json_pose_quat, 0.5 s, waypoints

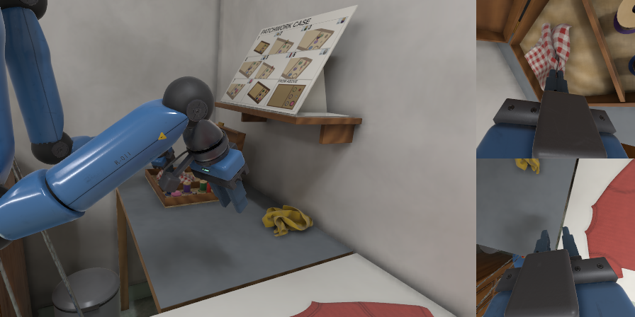R 440 -220 203, 49 20 -85, 38 -93 0, 28. L 506 460 59, 43 42 -80, -58 -55 -60, 3. Base. Camera 185 -682 420, 47 85 -24, 88 -47 6
{"right": {"position": [0.440, -0.220, 0.203], "rotation": [0.051, -0.943, -0.185, -0.271], "gripper": 0.028}, "left": {"position": [0.506, 0.460, 0.059], "rotation": [0.293, -0.872, 0.372, -0.122], "gripper": 0.003}, "base": [0.000, 0.000, 0.000]}

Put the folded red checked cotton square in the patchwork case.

{"right": {"position": [0.441, -0.220, 0.203]}, "left": {"position": [0.500, 0.453, 0.035], "rotation": [0.329, -0.858, 0.369, -0.140], "gripper": 0.000}}
